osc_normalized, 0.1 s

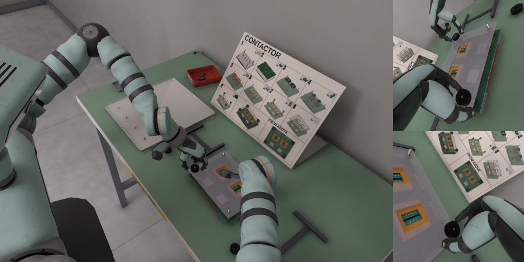R 624 -149 919, 0 -1 -100, 91 41 -1, 23, tips 12 15 105, 13 64 106, 5 36 62. L 502 16 916, -1 0 -100, -85 53 1, 22, tips 12 -15 104, 13 -64 105, 5 -36 62. Base. Camera 211 -488 1647, 36 61 -70, 86 -51 0

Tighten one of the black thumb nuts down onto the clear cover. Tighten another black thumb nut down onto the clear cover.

[0.000, 0.000, 0.000, -0.001, -0.004, 0.257, 0.44, 0.000, 0.000, 0.000, 0.000, 0.000, 0.000, 0.000, 0.000, 0.000, 0.000, 0.000, 0.000, 0.004, 0.003, 0.261, 0.44, 0.000, 0.000, 0.000, 0.000, 0.000, 0.000, 0.000, 0.000, 0.000, 0.000, 0.000, 0.000]
